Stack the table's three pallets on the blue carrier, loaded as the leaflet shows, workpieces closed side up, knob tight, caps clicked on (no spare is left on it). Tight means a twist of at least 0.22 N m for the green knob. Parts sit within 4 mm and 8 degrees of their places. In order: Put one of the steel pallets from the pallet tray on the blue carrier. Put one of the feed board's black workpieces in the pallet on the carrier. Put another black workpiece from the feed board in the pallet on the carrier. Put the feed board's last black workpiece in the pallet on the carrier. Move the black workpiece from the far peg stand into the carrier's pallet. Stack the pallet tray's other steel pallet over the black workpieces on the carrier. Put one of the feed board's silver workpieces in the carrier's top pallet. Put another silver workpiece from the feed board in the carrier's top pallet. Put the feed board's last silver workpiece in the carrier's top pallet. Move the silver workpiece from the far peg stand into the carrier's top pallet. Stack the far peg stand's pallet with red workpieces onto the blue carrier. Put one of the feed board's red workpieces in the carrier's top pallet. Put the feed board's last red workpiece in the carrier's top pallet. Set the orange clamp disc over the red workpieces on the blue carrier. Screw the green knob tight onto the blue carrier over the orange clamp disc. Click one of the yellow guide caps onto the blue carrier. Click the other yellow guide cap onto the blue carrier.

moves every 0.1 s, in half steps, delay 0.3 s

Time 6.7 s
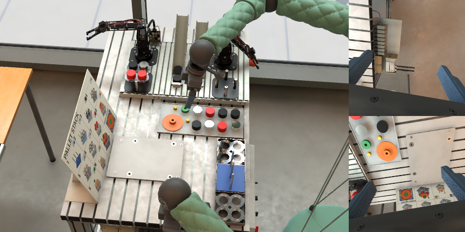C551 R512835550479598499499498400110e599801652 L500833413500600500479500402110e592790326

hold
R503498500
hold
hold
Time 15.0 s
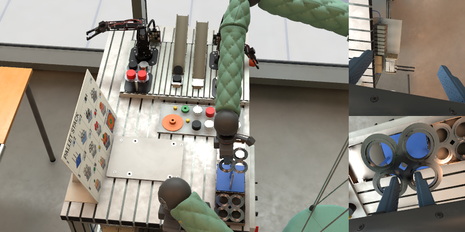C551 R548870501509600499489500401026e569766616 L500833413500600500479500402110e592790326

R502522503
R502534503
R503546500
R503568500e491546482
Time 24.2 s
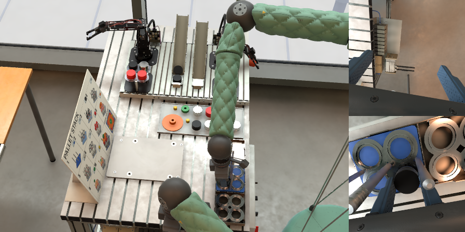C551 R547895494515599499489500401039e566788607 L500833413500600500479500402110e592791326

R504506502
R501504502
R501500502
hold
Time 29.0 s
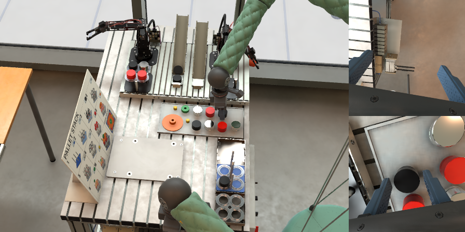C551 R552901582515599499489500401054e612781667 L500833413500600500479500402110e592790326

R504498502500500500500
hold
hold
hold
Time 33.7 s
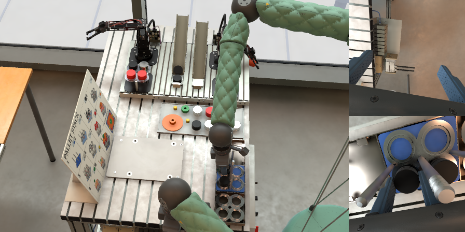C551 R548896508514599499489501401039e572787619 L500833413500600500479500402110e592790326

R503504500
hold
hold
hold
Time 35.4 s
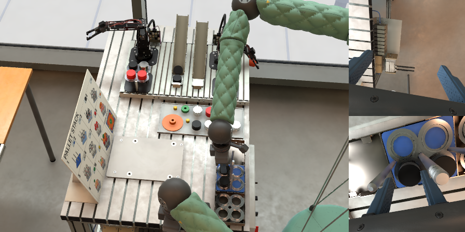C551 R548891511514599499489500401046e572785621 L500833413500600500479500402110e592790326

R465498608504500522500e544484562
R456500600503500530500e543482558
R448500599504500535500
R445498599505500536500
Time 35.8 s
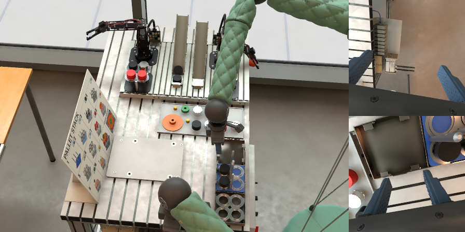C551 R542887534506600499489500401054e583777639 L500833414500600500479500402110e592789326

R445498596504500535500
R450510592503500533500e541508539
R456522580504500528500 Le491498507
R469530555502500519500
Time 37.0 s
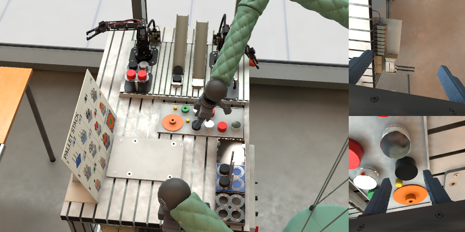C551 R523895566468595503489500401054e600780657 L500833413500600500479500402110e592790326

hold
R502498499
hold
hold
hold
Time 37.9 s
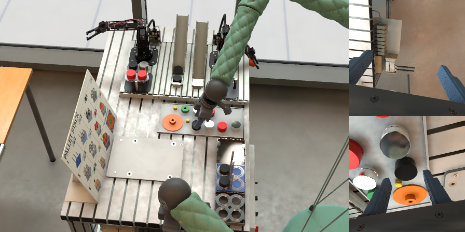C551 R523896566468595503489500401054e600780657 L500833413500600500479500402110e592790326

hold
hold
R501496502
R501498502501500502460
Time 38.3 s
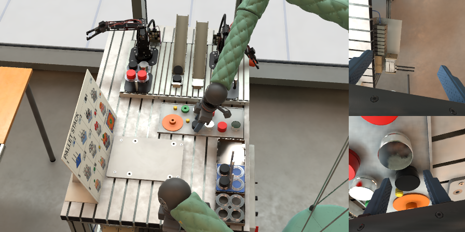C551 R523902566468595503489500401054e599782656 L500833413500600500479500402110e592790326

R503498500500500500460
R503498500500500500460
R501498502498500501490
R501498502498500501490
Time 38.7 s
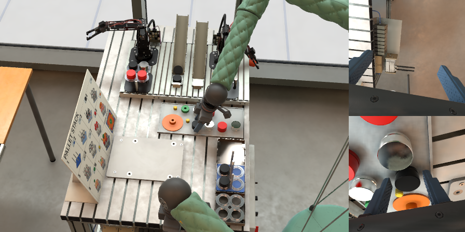C551 R523902566468595504489500401041e599783655 L500833413500600500479500402110e592790326

R504498502500500500490
hold
hold
R501498502
hold
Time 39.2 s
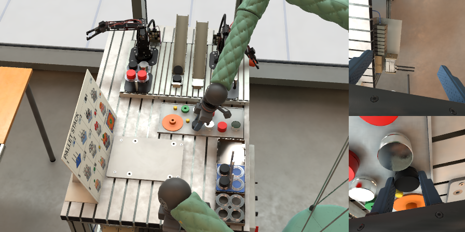C551 R523902566468595503489500401039e599783656 L500833413500600500479500402110e592790326

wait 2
R503480500
R504462499
R520444487e497472500
R545440473
R568456454
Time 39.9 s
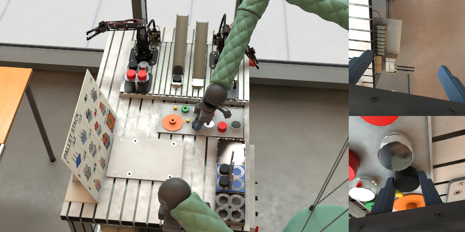C551 R523899566468595503489500401039e599781656 L500833413500600500479500402110e592790326

R584484442e486512485
R592500436e481520482
R592500436e476520476
R594500435e475526474
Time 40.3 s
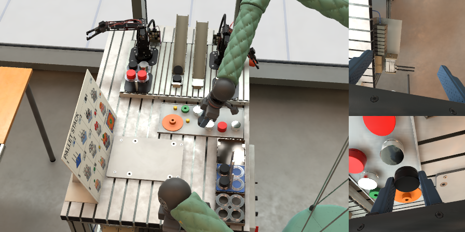C551 R531890560468595503489500401039e600778658 L500833413500600500479500402110e592790326

R592498433e471528469
R588498431e466536460
R582498423e458538449
R560500410e443536430
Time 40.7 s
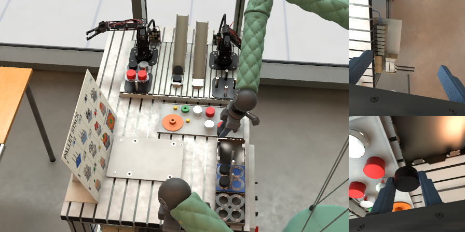C551 R550890546468595504489500401039e597781654 L500833413500600500479500402110e592790326

R531500400e433534410
R506500391e430532400
R492500389e434528396
R487498389e440528394
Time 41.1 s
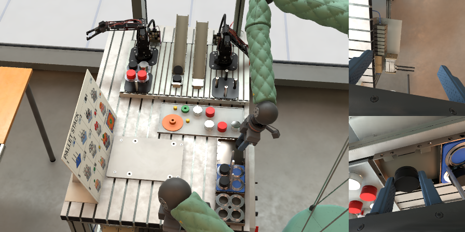C551 R567890527468595503489500401039e584790639 L501833413500600500479500402110e592790326

R486498397e450524400
R476502420e464520421
R467508447e478516446
R475518474e489516470
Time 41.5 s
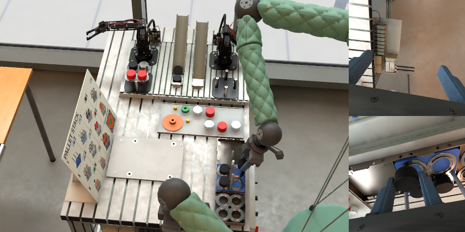C551 R565890506468595504489500401039e574795622 L500833413500600500479500402110e592790326

R491520495e497514487
R500514500
R501504502
hold
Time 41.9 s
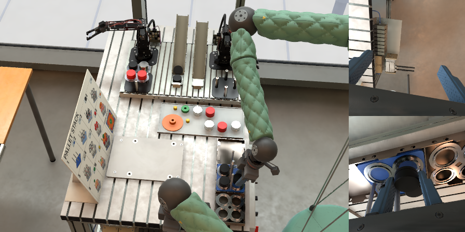C551 R559893494468595504489500401039e569798610 L500833413500600500479500402110e592790326

hold
hold
hold
R503500500
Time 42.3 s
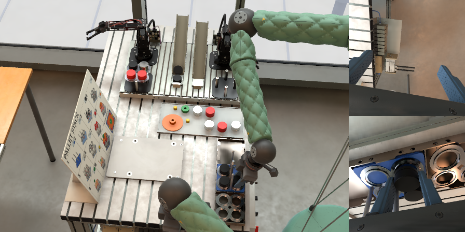C551 R559895494468595503489500401039e569799609 L500833413500600500479500402110e592790326

R503504498
R503506498
R503506500
hold
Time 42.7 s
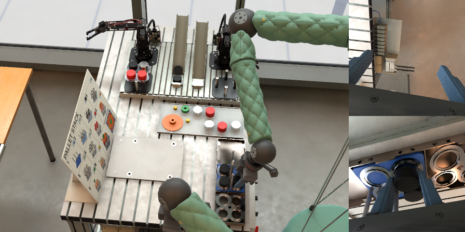C551 R559896493468595503489500401039e569800609 L500833413500600500479500402110e592790326

hold
hold
R503498500500500500514
R503498500500500500507
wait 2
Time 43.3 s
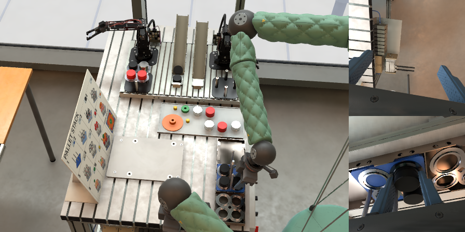C551 R559897493468595503489500401039e569800609 L500833413500600500479500402110e592790326

R504490502
R506472501
R512458519
R520456548e513464546
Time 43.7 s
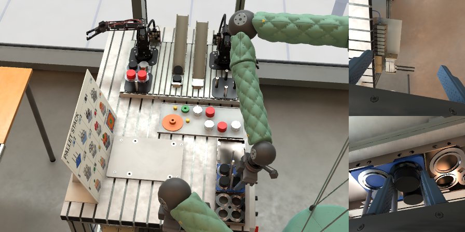C551 R559897493468595504489500401046e569801609 L500833413500600500479500402110e592790326

R526466582500500500504e529466573
R528480600e543472591
R523490611e555478599
R515492613500500500497e560472600
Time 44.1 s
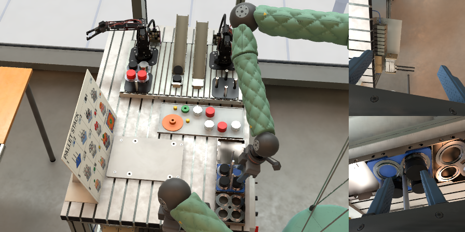C551 R562889499468595503489500401046e570796614 L500833413500600500479500402110e592790326

R491490609e561468592
R458486599e556462578
R435484589e547460560
R423482583e540460548
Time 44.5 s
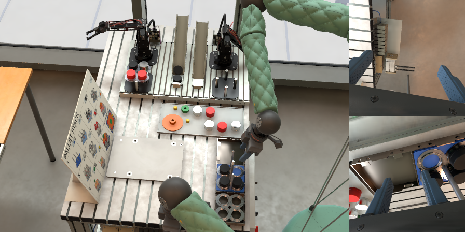C551 R564887525468595503490500401047e585788640 L501833414500600500479500402110e592790326

R417482580e534460540
R417480580e529466531
R419482581e528470529
R422480579e525474526
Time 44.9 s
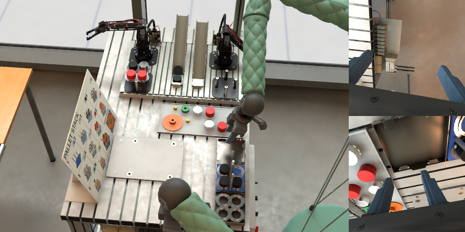C551 R549884542468595503490500401047e595779652 L500833413500600500479500402110e592790326

R419480581e520480520
R422482579e515486513
R421482577e508484507
R420480580e506486505 Le487510510
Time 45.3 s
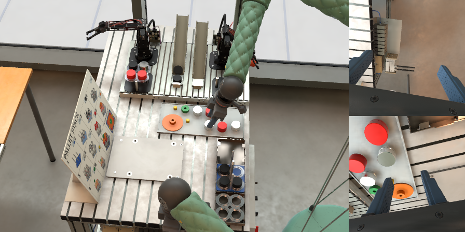C551 R533881557468595503490500401047e600774657 L500833413500600500479500402110e592790326

R420480580e502492503
R420482580e499498498 Le487514510
R421476577e491492492
R422484579e492506493
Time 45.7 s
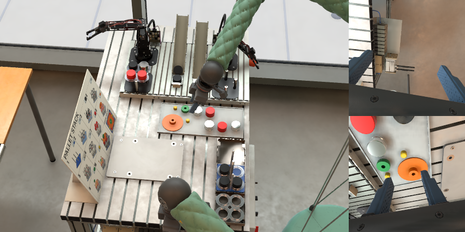C551 R514877576468595503490500401047e605769662 L500834413500600500479500402110e592790326

R416474581e486502488
R420480580e479506483
R422480576e478512482
R421480577e472516477
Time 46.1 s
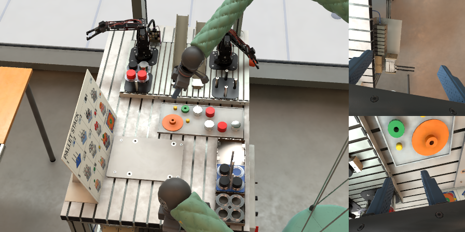C551 R496873593468595503490500401047e605768662 L500833413500600500479500402110e592790326

R419482578e469520473
R420482580e467522470
R424484582e464526467
R426486583e458528462
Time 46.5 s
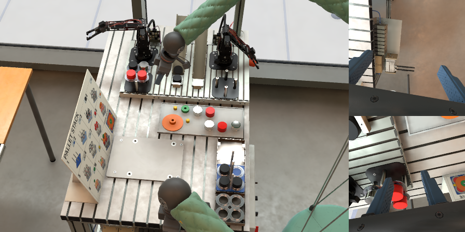C551 R481870607469595503490500401047e603768660 L500833413500600500479500402110e592790326

R432496579e457538458
R439508571e456544453
R458524550
R480528526
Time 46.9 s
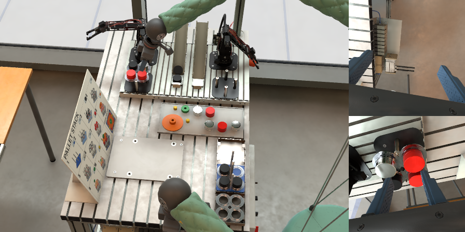C551 R462868626468595503490500401047e596773654 L500833413500600500479500402110e593790326

R498522507
R502508503
hold
hold
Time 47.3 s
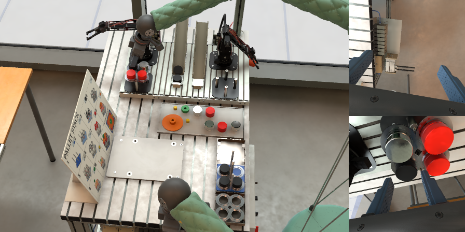C551 R456873633469595503490500401047e593778650 L500833413500600500479500402110e593790326

hold
R500510500
R497522500
R500526500
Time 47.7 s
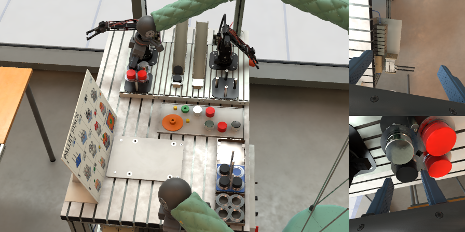C551 R456873633468595503489500401047e593778650 L500833413500600500479500402110e593790326

R501522502
R501510502
hold
R504496499
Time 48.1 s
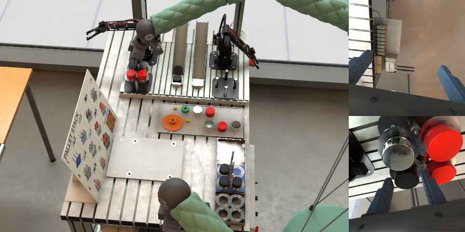C551 R455878633468595503489500401047e592781648 L500833413500600500479500402110e593790326

R506496501500500500460
R503496500500500500460
R501498502500500500460
R503498500500500500490
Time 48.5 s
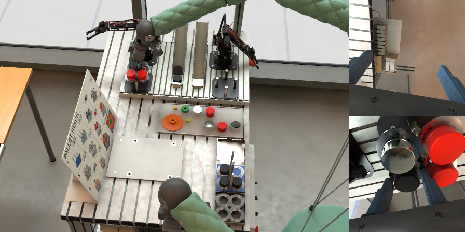C551 R455879633468595503489500401047e591782648 L500833413500600500479500402110e593790326

R504498502500500500490
R504498502500500500490
hold
hold
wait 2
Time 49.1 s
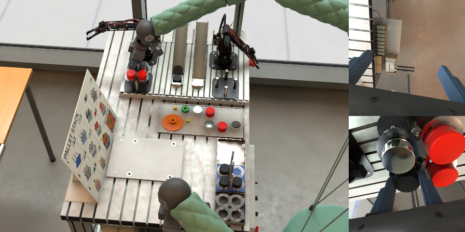C551 R455879633468595503490500401038e591782648 L500833413500600500479500402110e593790326

R503480500
R504462499e490488487
R513438487e498468497
R528428471
R549452446500500500500
R565484427
R576508415e509488508
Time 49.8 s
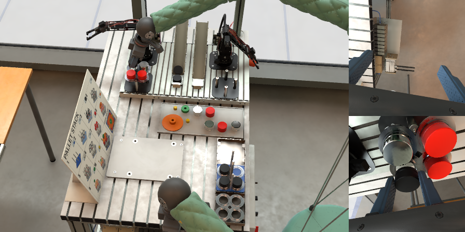C551 R456873631468595503489500401038e593777650 L500833414500600500479500402110e593790326

R577510417
R580510420
R587516422e508500507
R586514428e508502507
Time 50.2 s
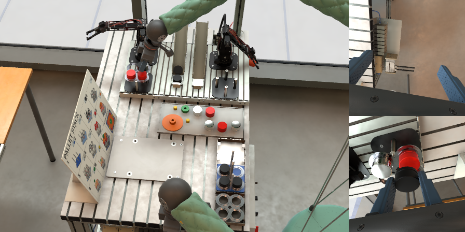C551 R470868615467594504489500401038e599769656 L501833413500600500479500402110e593790326

R590516430e508504507
R588518434e501506502
R587518432e500506500
R589516428e495508496
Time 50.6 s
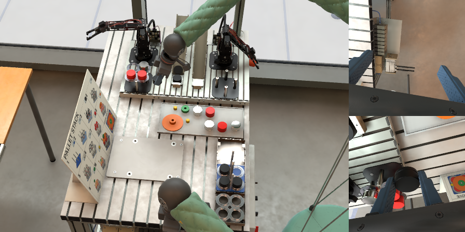C551 R485871600467594504489500401038e603767659 L500833413500600500479500402110e592790326

R590518430e495514496
R587516432e491516495
R590522433e489522493 Le486510511
R587516432e487520490
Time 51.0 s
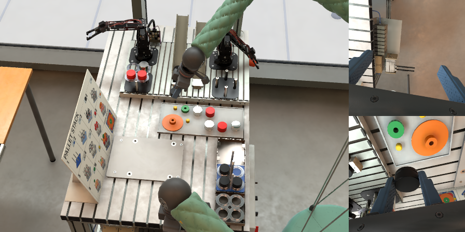C551 R503875586468595504489500401038e605767662 L500833413500600500479500402110e592791326

R591522431e482528486
R586512431e478522484
R587516432e474524477
R591522429e472530477
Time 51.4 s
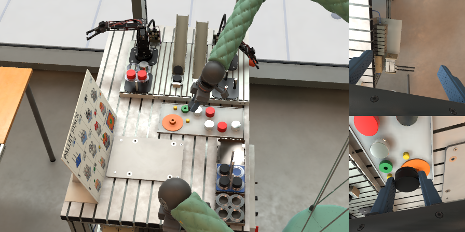C551 R522879571468595504489500401038e605770662 L501834413500600500479500402110e592791326

R587514430e469532473 Le487504510
R590518430e467538467
R587516432e465534464
R590522433e464546460
